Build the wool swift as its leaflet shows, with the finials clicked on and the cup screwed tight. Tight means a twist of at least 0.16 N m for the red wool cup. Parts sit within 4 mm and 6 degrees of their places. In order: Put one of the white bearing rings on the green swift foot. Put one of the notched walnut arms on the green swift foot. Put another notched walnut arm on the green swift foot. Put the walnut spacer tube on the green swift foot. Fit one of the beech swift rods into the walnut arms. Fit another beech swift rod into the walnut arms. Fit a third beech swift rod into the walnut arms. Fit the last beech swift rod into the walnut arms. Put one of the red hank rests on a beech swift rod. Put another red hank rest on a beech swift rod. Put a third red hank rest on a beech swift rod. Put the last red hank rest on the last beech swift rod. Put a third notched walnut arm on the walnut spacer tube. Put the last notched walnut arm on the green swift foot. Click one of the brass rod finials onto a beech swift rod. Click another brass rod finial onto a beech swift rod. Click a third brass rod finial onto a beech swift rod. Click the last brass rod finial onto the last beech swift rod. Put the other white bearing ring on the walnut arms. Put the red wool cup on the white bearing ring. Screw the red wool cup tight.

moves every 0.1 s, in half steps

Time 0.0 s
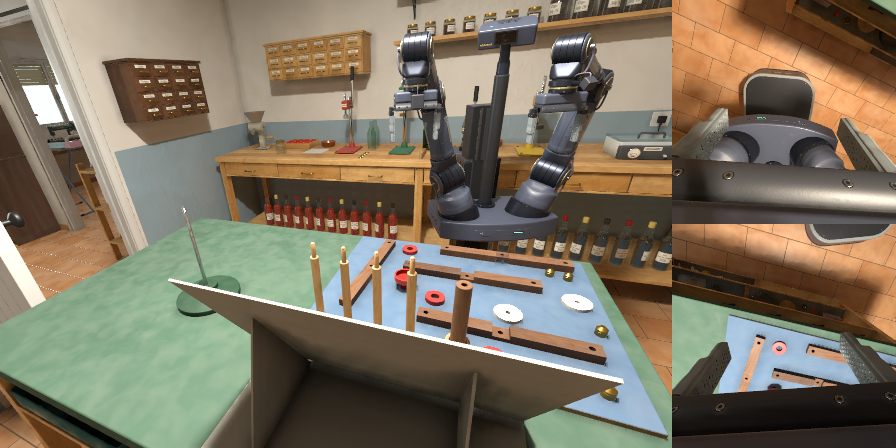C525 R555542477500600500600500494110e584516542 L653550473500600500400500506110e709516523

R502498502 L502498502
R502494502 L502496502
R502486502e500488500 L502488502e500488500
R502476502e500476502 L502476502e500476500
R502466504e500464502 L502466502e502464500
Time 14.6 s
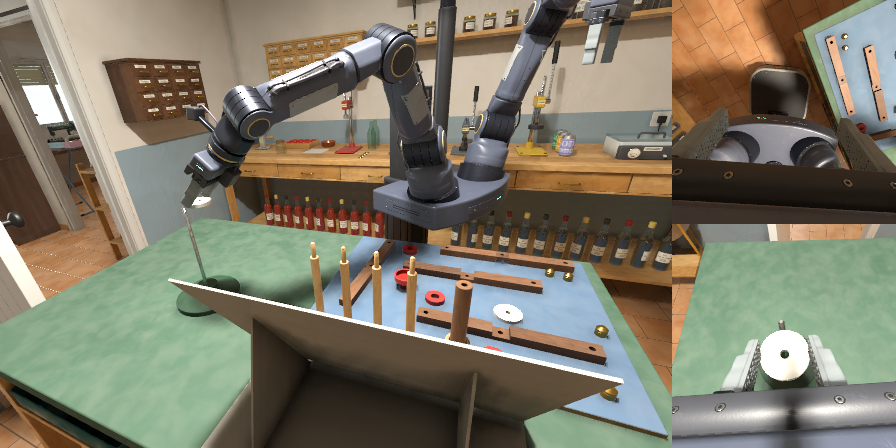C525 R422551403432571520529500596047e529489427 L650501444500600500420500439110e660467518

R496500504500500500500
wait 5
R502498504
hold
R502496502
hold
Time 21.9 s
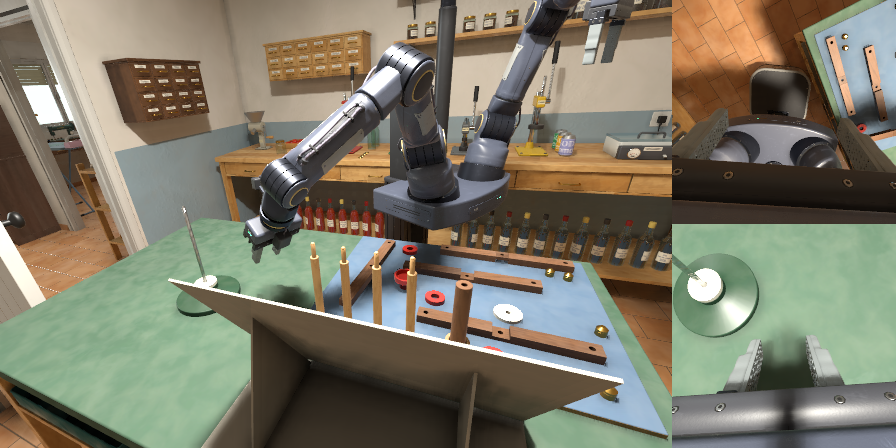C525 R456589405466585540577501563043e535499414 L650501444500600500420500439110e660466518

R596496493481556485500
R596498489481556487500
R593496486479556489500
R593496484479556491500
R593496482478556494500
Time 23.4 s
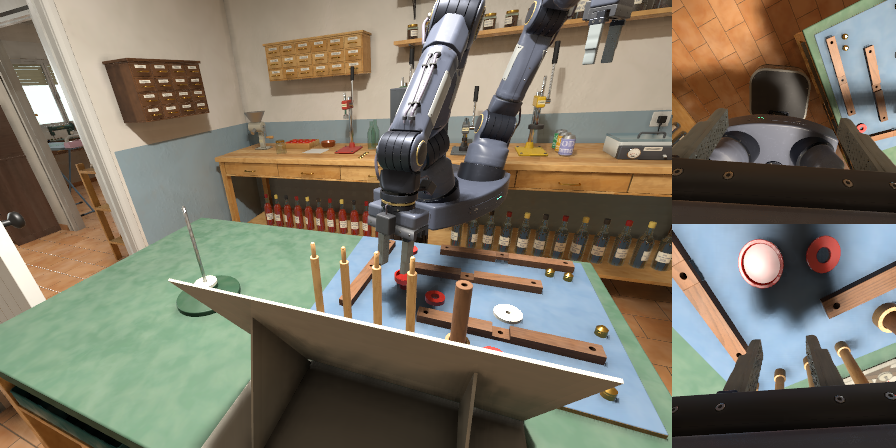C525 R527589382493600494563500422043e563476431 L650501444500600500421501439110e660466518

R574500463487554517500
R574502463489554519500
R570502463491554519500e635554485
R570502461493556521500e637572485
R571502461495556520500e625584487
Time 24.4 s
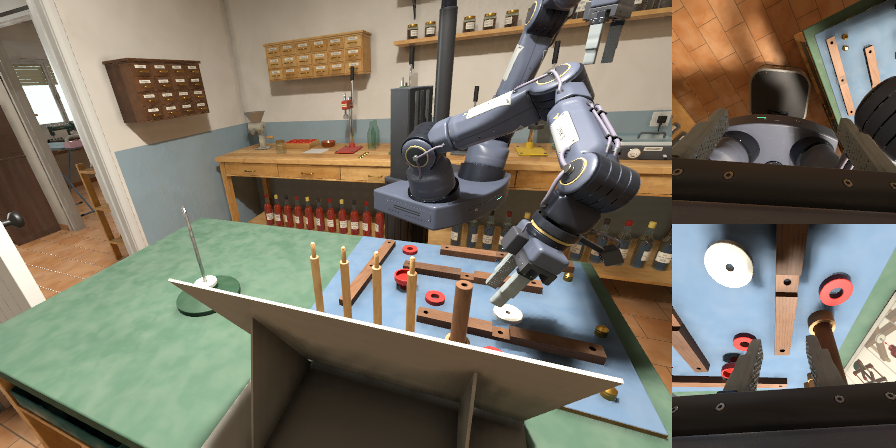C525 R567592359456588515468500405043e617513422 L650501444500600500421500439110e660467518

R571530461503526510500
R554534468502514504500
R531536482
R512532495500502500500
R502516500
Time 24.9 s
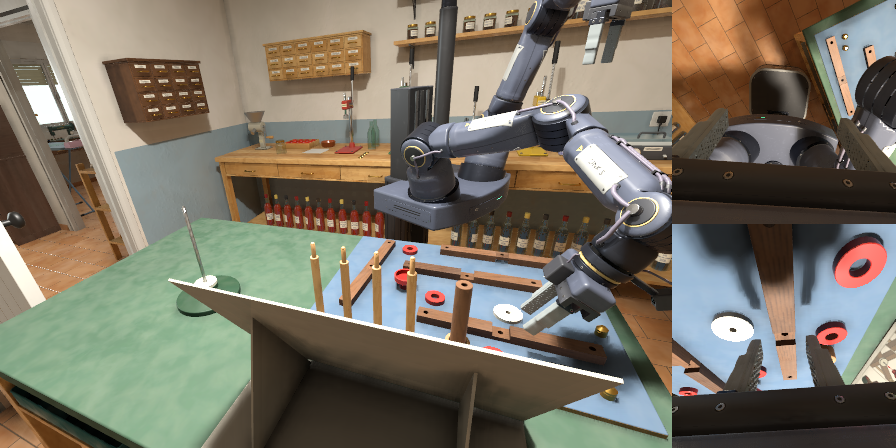C525 R577601353454586521458500409043e617527415 L650501444500600500420500439110e660467518

hold
hold
R500498502
R500502502
R496518504
R494534506498500498500
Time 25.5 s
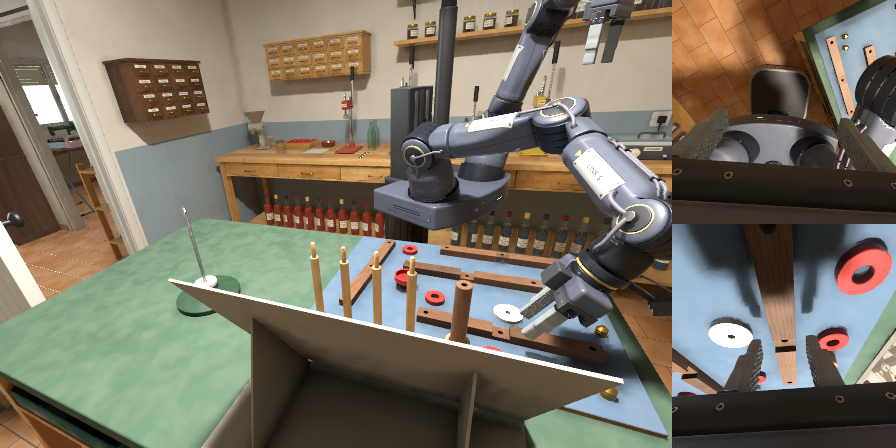C525 R577603353454586521459500409043e616529415 L650501444500600500420500439110e660467518

R493540509
R492536507e504526496
R494520504
R498504502
hold
R500498502500500500460
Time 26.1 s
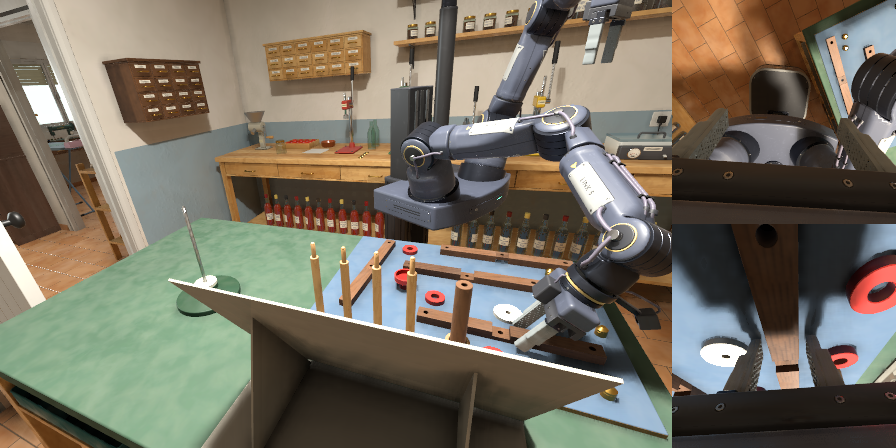C525 R576611354455587520458500409043e617532414 L650501444500600500420500439110e660466518

R500498502500500500460
R500498502500500500460
hold
R498498502500500500472
hold
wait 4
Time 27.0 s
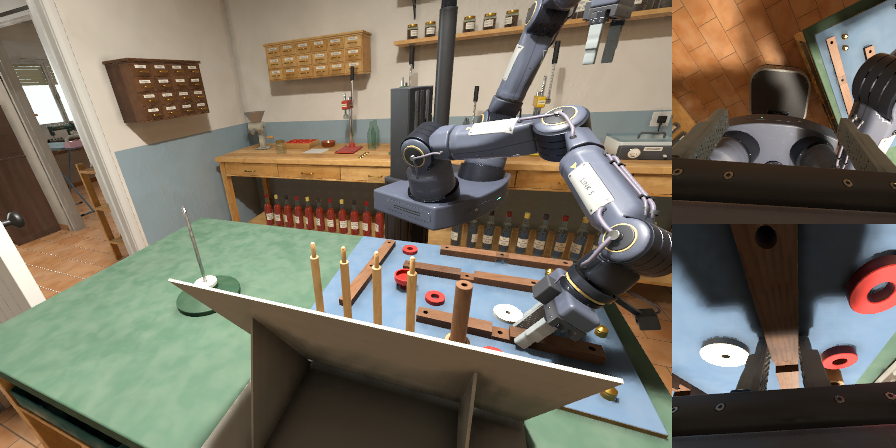C525 R576611354455587520459500409027e617533414 L650501444500600500420500439110e660466518

R500480504
R496460506
R485436511
R469420516
R455412523
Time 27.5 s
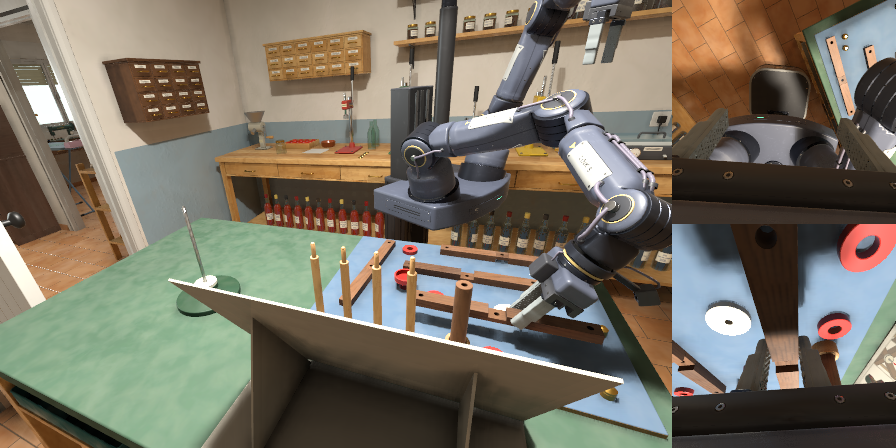C525 R572598356455587520459500409027e617524417 L650501444500600500420500439110e660466518

R450412528
R442408532e491446521
R438410534
R438418532500496502500
R438420530500490502500
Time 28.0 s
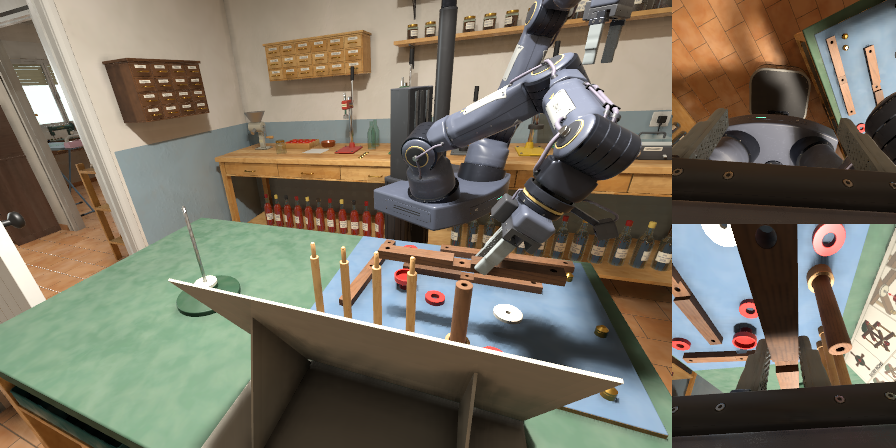C525 R557575364455587519460499408027e614507423 L650501444500600500420500439110e660467518

R432422527500476502500
R426426525500460500500
R419432524500450500500
R413436524500444502500
R408446526500442502500
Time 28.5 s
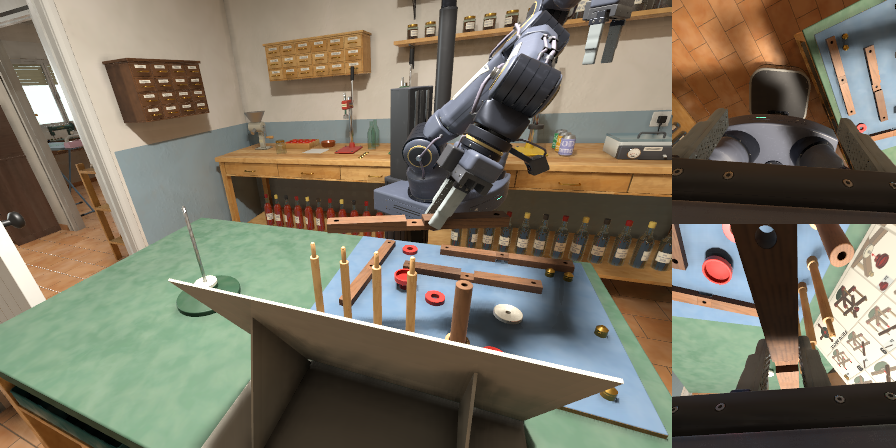C525 R536556370451587501497499400027e604487435 L650501444500600500420500439110e660467518

R404456529500442502500
R406474529500444502500
R404488529500442502500
R406506527500442500500
R408520526500442500500
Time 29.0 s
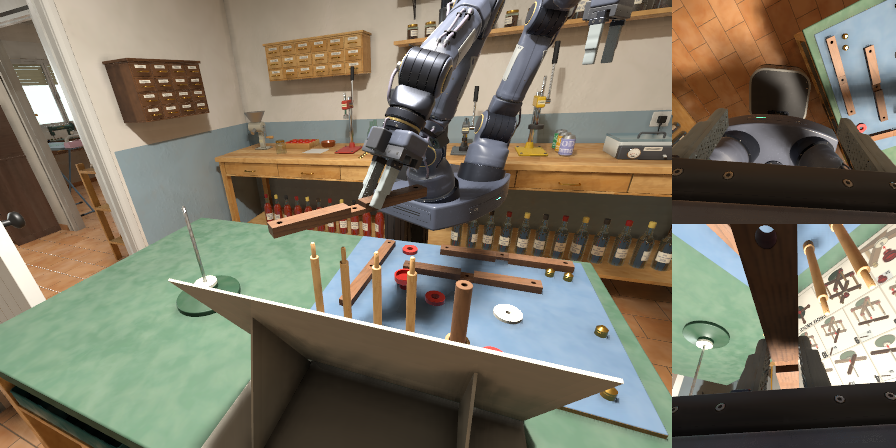C525 R512550377456587477545499411027e576468450 L650501444500600500420500439110e660467518

R406526527498442502500
R410528526498446502500
R416522530500456500500
R424510529500468500500
R442498524500480502500
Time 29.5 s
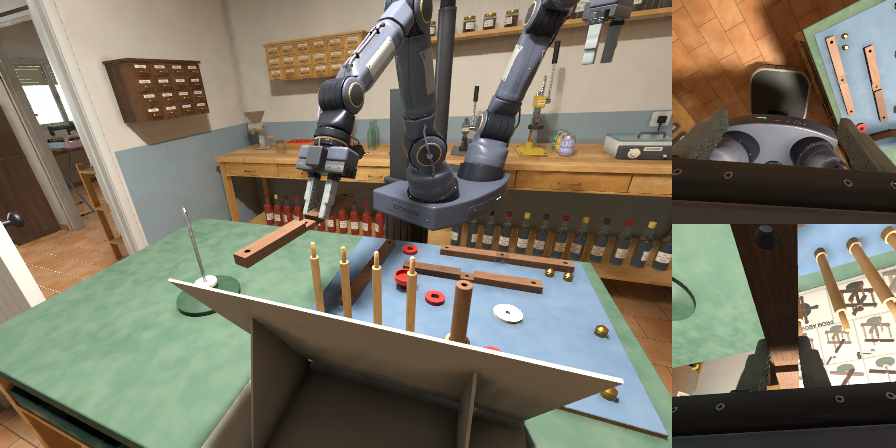C525 R485558384474587458583499445027e545466460 L650501444500600500420500439110e660467518

R461492517
R481492511
hold
hold
hold
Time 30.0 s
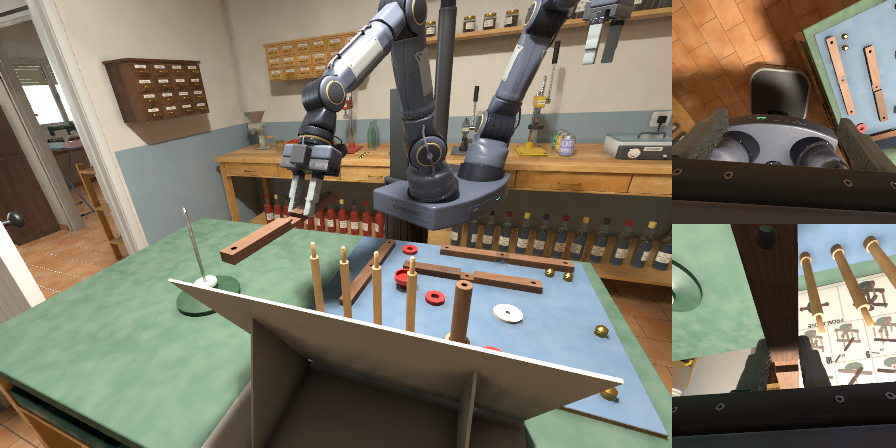C525 R480557386474587457585499448027e542467460 L650501444500600500420500439110e660467518

B497498500
B487492500
B474485500
B463478500
B456474500
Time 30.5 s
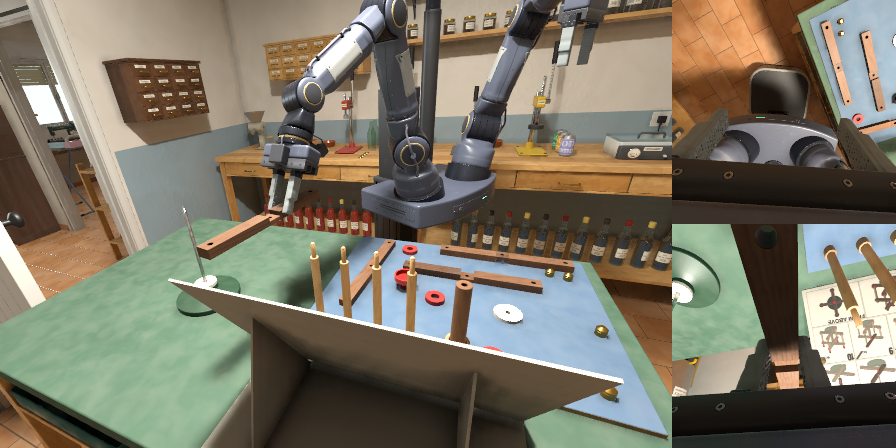C525 R466557392474587457585500448027e531467465 L636501450500600500420500439110e649467523

B454472500
B456474499
B463479499
B475485500
B488493500
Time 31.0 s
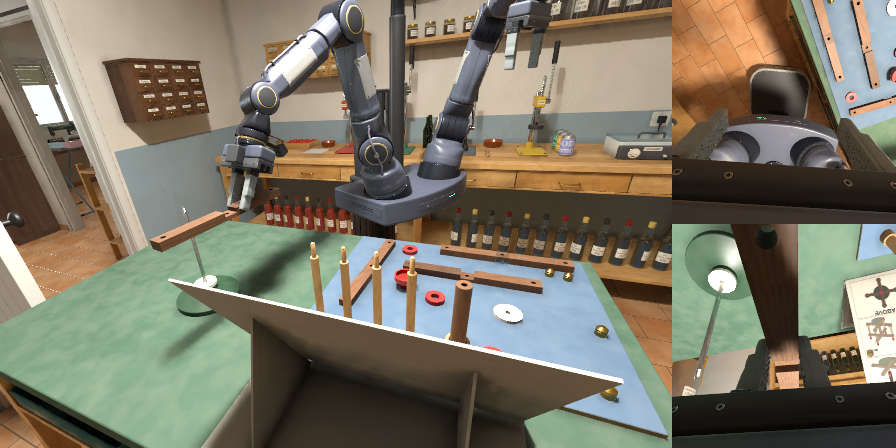C525 R445557400475587457585499448027e509467474 L615501458501600500420501440110e626467532

hold
hold
hold
hold
L496498504
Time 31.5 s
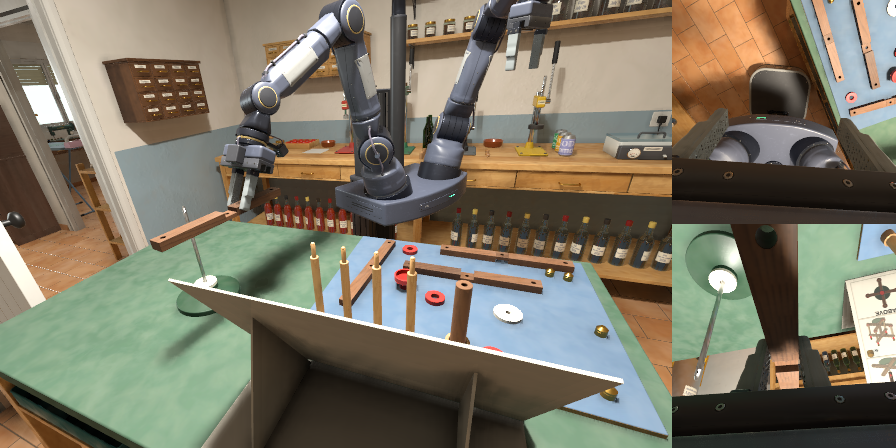C525 R445557400474587457585499447027e508467474 L615501458500600500420500439110e625467532

hold
hold
hold
hold
R484496507500498500500
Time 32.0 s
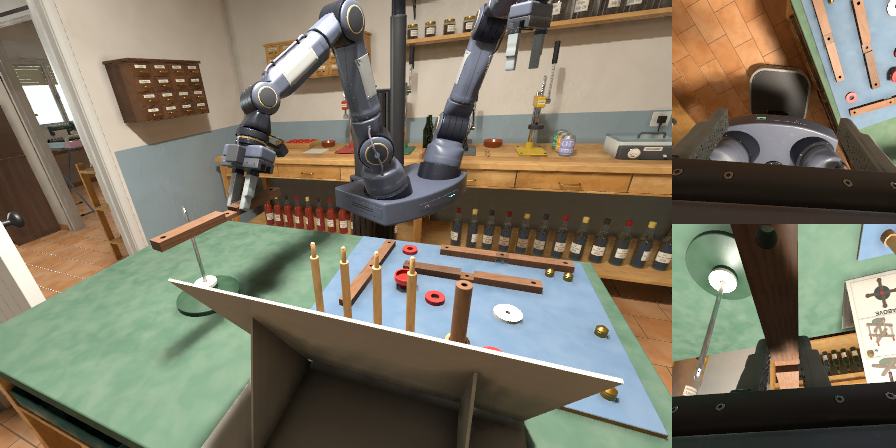C525 R445557400474587457585500448027e508467474 L615501458500600500420500440110e625467532

R465492512500496500500
R447484518498486500500
R435478522498476500500e449514518
R424470525500470500500e426522533
R414464528500468502500e417530540
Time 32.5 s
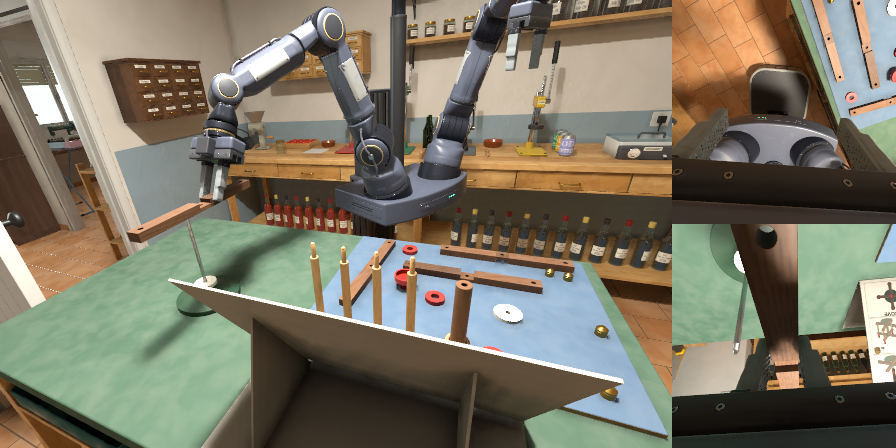C525 R430553405482587454593499462027e496470478 L615501458500600500420500440110e625467532

R412466526498464500500e408542538
R410474526498464500500
R420488526498470502500
R431498523500478502500
R457510515500488500500
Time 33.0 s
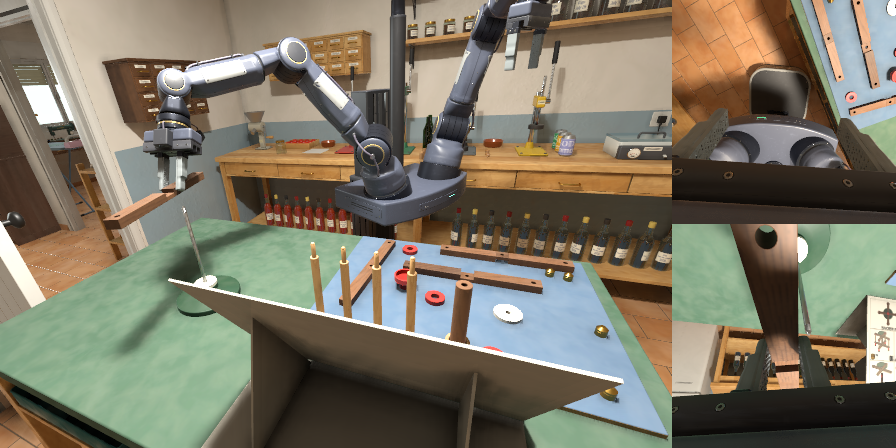C525 R407548411496587450600499492027e472484486 L615501458500600500420500440110e625467532

R477520510
R492514505
hold
hold
hold
hold
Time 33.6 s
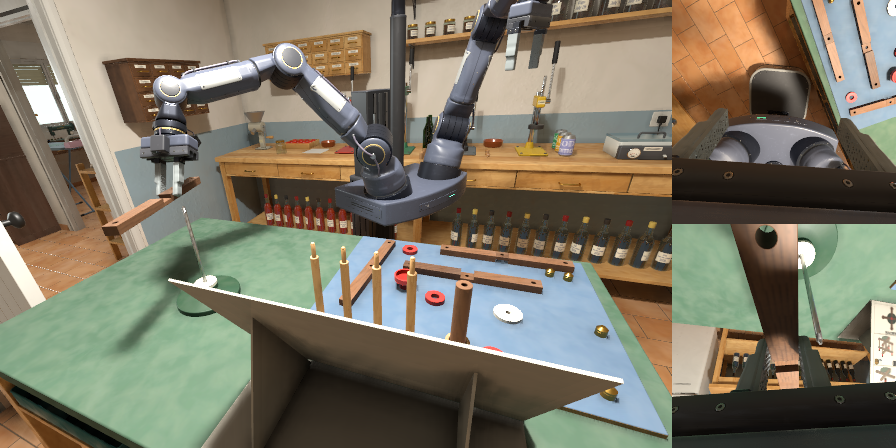C525 R404551412497587450600499493027e469488487 L615501458500600500420500440110e625467532

R504498502
R508498503
R512498503
R512498501
R512500501
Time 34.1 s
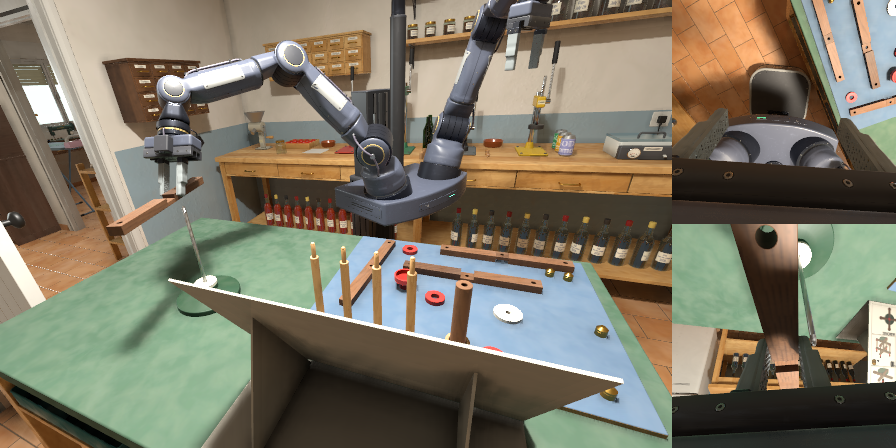C525 R406551412497587450600499493027e470486487 L615501458500600500420500440110e625467532

R512500501
R512500501
R512498503
R514498503
R514498503
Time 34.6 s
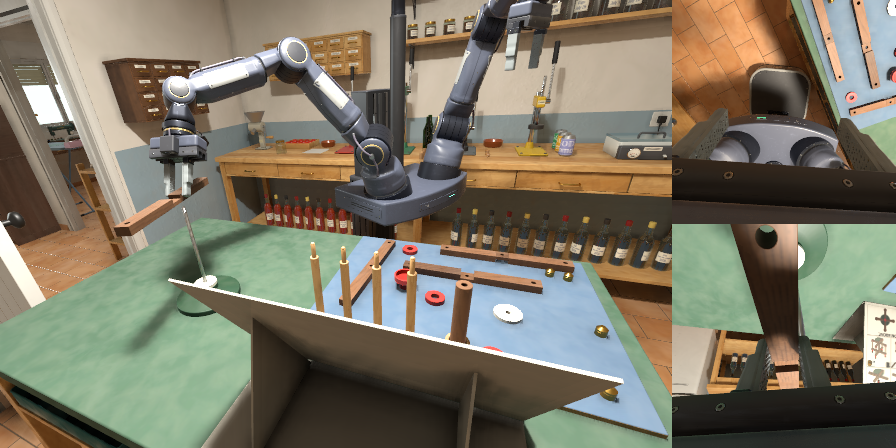C525 R410552412497587450600499493027e472484488 L615501458500600500420500440110e625467532

R512500503
R510500503
R510498501500498500500
R512496501
R514496501
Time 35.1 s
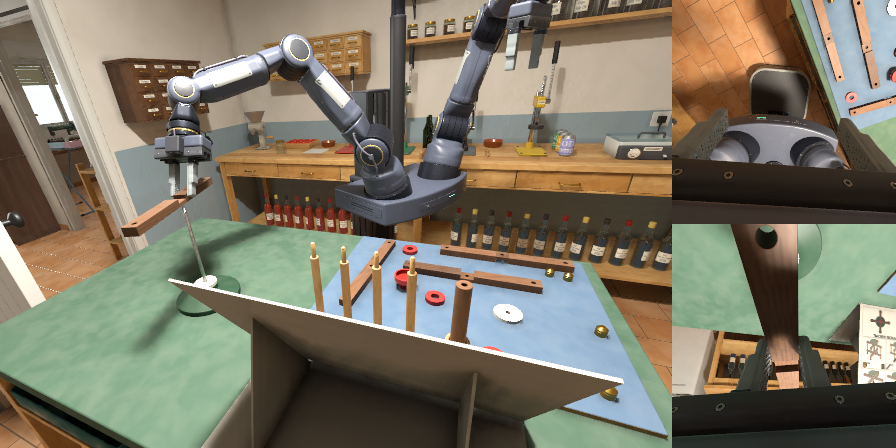C525 R412552412498587450600499494027e474483488 L615501458500600500420500440110e625467532

R514498501
R510502503
R508504503e509494491
R506504502e505496492
R504506500e498500498
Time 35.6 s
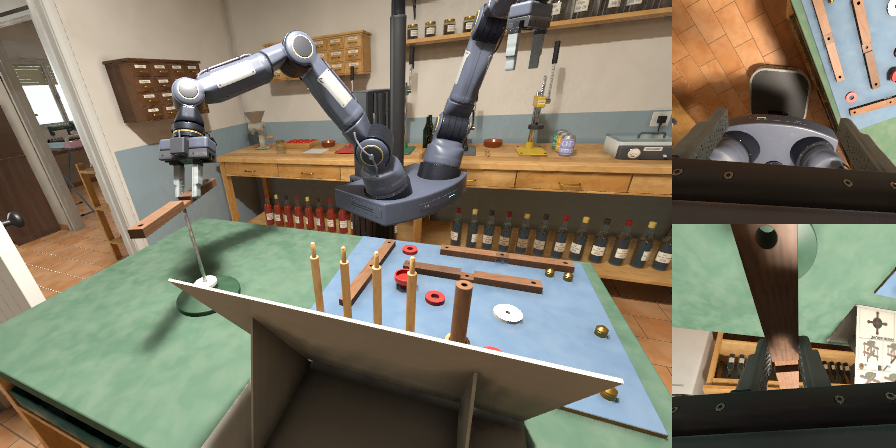C525 R414553412497587450600499494027e476481487 L615501458500600500420500440110e625467532

R500510502e494504500
R500510504e496504500
R500508502500502502500e496504502
R500506502e496502502
R500508504
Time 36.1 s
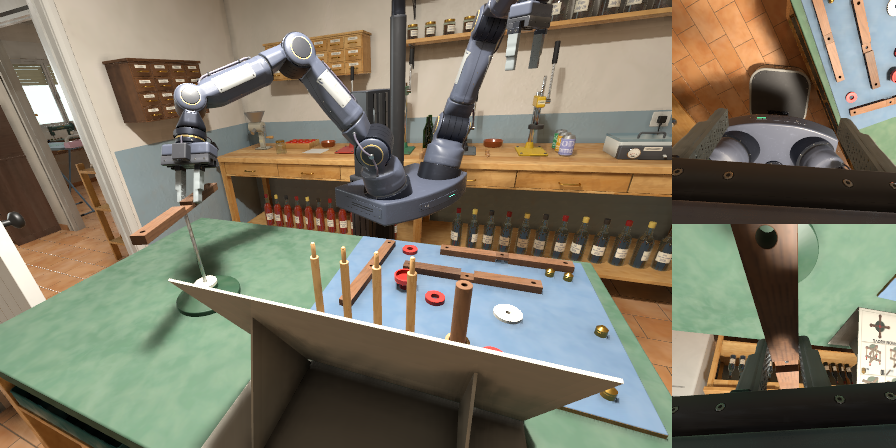C525 R415556412497587451600500493027e475482487 L615501458500600500420500440110e625467532

R500510504500500500500
hold
hold
hold
R500514502
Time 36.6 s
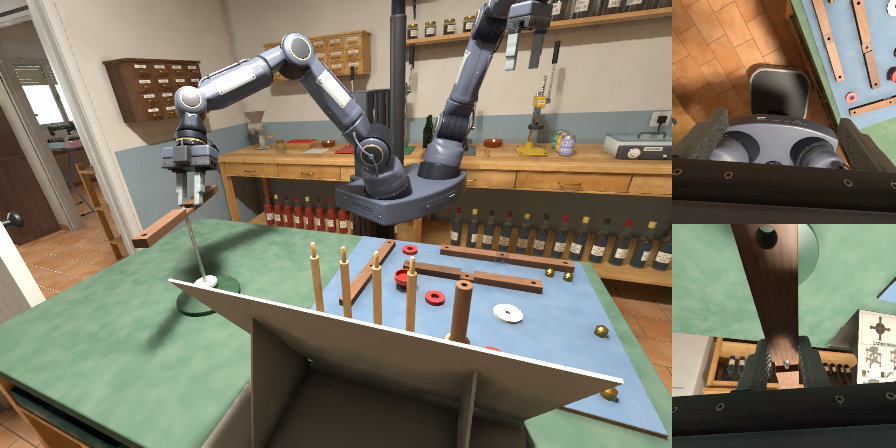C525 R415558412497587451600500494027e475482488 L615501458500600500420500440110e625467532

R500534502
R502556502
R502568502
R504582502
R504588502e466536496
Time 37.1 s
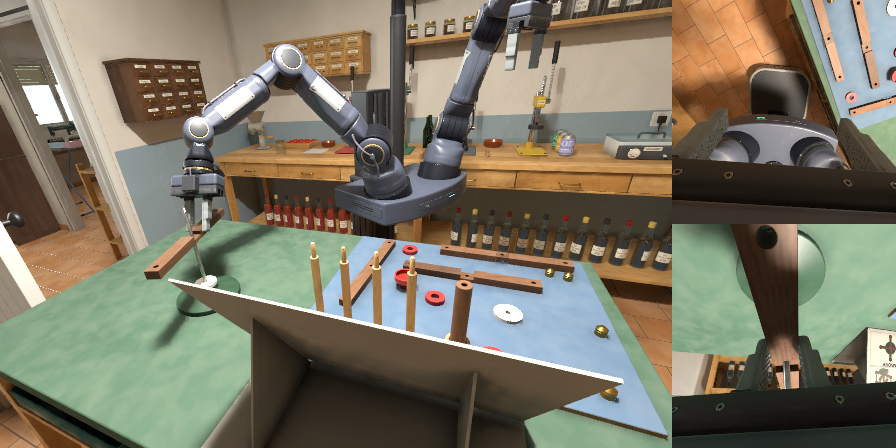C525 R415577412497587451600500493027e468488489 L615501458500600500420500440110e625467532

R502592502e464542494
R500588502e462546495
R500580502
R502568502
R502550502
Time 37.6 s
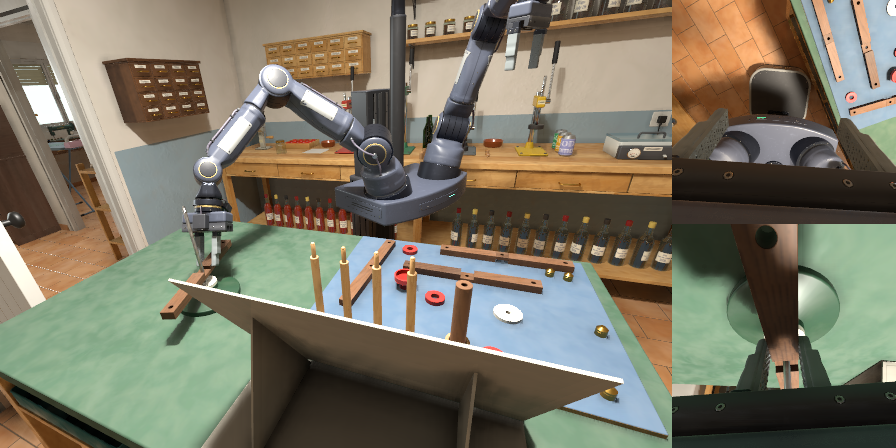C525 R415599412497587451600500493027e459500488 L615501458500600500420500440110e625467532

R500532500500500500515
R500514502500500500514
R500502502
hold
hold
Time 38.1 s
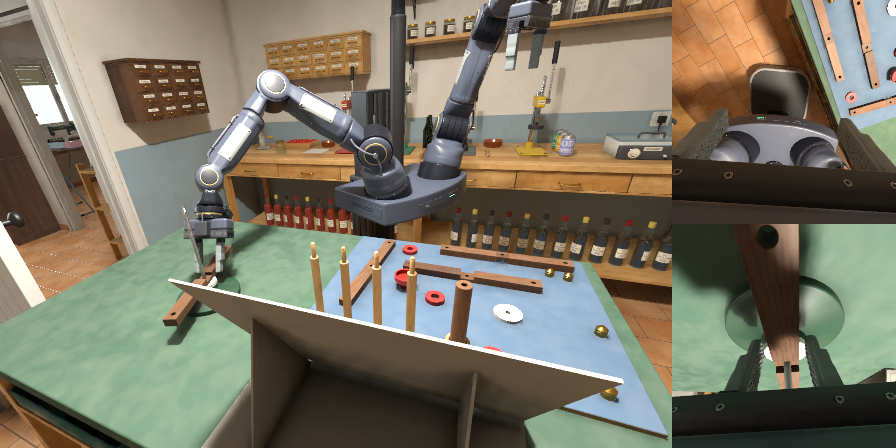C525 R414602412497587451600500494041e457503488 L615501458500600500420500440110e625467532

hold
R502498502
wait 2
R501482510
R503466520
R514458527
R532458530
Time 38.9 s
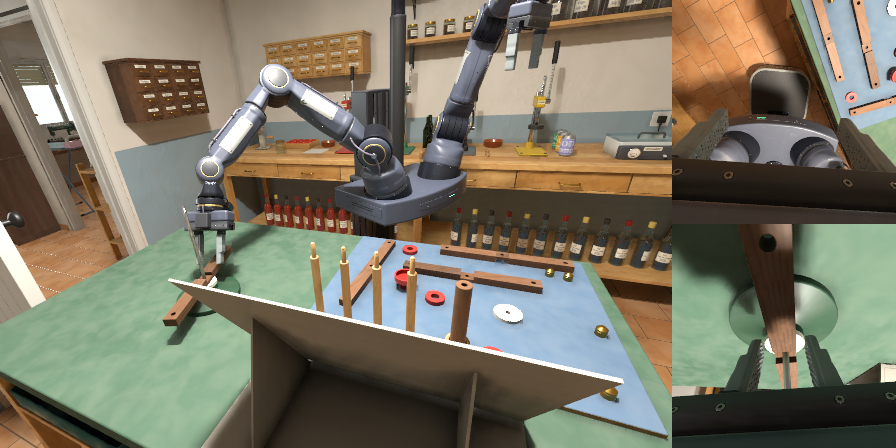C525 R416597415497587451600500493041e460498490 L615501458500600500420500440110e625467532

R560462526500496500500
R586466522502494500505e551442513
R598476519502486500500e551446507
R603484517504480500500e545456507
R605492513506474500496e538466503
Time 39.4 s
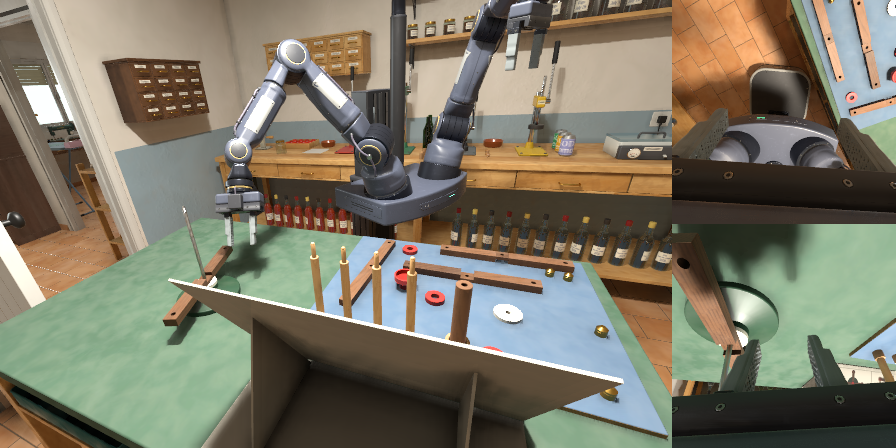C525 R438589421501588453600500503046e473484494 L615501458500600500420500439110e625467532

R609498511506470500500e534472498
R611498508506468500500
R613498508506468500507
R609498507506470502500
R607496507506470502500
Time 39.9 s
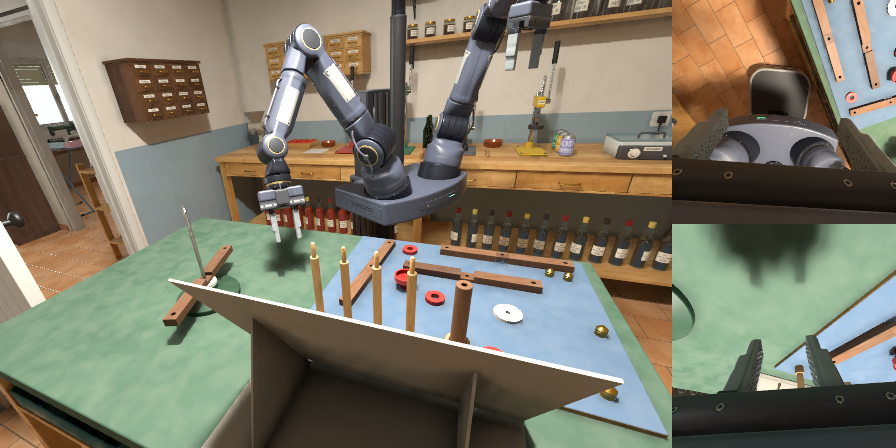C525 R468589423513591460595500531043e483476492 L615501458500600500420501440110e625467532

R607498507506468502500
R605502507506468502500
R609504507504470502500
R609504509504470502500e538484471
R607504509504470504500e540484465
